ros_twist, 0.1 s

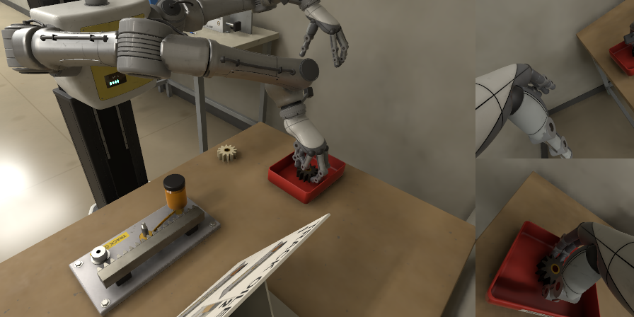R 743 72 26, 0 0 -100, 94 -35 0, 50, tips 13 18 134, 25 83 136, 7 84 135, -11 47 60. L 607 365 211, 0 0 -100, -100 0 0, 104, tips 9 10 133, 25 -112 135, 7 -113 135, -11 -113 131. Base. Camera 967 -545 542, -47 64 -61, 80 60 1

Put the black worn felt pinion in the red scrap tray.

right_twist: {linear: {x: 0.001, y: 0.001, z: 0.092}, angular: {x: 0.00, y: 0.00, z: 0.00}}
right_gripper: {position: 0.051}
right_thumb: {thumb_x: -0.003, thumb_y: -0.019, thumb_z: 0.001}
right_index: {index_x: -0.002, index_y: 0.014, index_z: 0.001}
right_middle: {middle_x: 0.002, middle_y: 0.013, middle_z: 0.001}
right_ring: {ring_x: 0.000, ring_y: 0.000, ring_z: 0.000}
left_twist: {linear: {x: 0.000, y: 0.000, z: 0.000}, angular: {x: 0.00, y: 0.00, z: 0.00}}
left_gripper: {position: 0.104}
left_thumb: {thumb_x: 0.000, thumb_y: 0.000, thumb_z: 0.000}
left_index: {index_x: 0.000, index_y: 0.000, index_z: 0.000}
left_middle: {middle_x: 0.000, middle_y: 0.000, middle_z: 0.000}
left_ring: {ring_x: 0.000, ring_y: 0.000, ring_z: 0.000}
cmd_vel: {linear: {x: 0.000, y: 0.000}, angular: {z: 0.00}}
